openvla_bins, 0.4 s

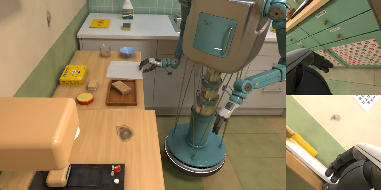R -2 -171 1480, -76 52 39, -65 -63 -43, 12, tips 15 35 124, 24 63 125, 7 60 125. L 392 153 1101, -3 82 57, 68 -40 61, 96, tips 15 12 123, 21 -106 124, 4 -106 125. Camera 1519, 3 -82 -58

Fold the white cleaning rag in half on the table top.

122 120 124 127 140 112 0 128 127 128 128 123 128 128 124 128 128 128 128 128 128 128 255 128 128 128 128 128 128 128 128 128
